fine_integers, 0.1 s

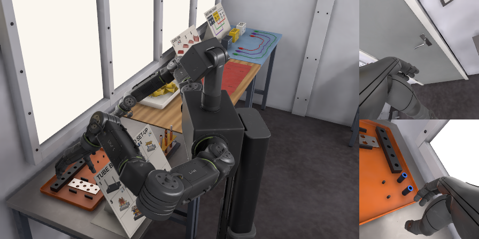R 420 -525 975, -1 1 -100, 100 6 -1, 36, tips 13 15 105, 20 63 105, 5 63 105, -8 34 55, -18 33 50. L 494 165 1297, 0 0 -100, -100 0 0, 81, tips 13 10 103, 18 -89 104, 3 -90 105, -11 -90 102, -24 -88 86. Base. Camera 322 1102 2071, -13 -84 -53, -99 12 4
42015,-52521,97495,-21420,-22794,-13,3590,1295,1486,10479,2042,6323,10520,539,6350,10520,-842,3396,5528,-1769,3274,4981,49350,16467,129702,22215,-22211,-32,8060,1268,1036,10330,1772,-8906,10424,335,-8956,10524,-1053,-9009,10211,-2366,-8789,8573,0,0,0

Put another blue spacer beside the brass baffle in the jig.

48269,-51091,94603,-20793,-23534,25,3615,1307,1462,10480,2039,6329,10517,536,6357,10517,-843,3400,5503,-1782,3314,4914,49361,16480,129691,22203,-22203,-32,8060,1268,1036,10330,1772,-8906,10424,335,-8956,10524,-1053,-9009,10211,-2366,-8789,8573,17,1,0
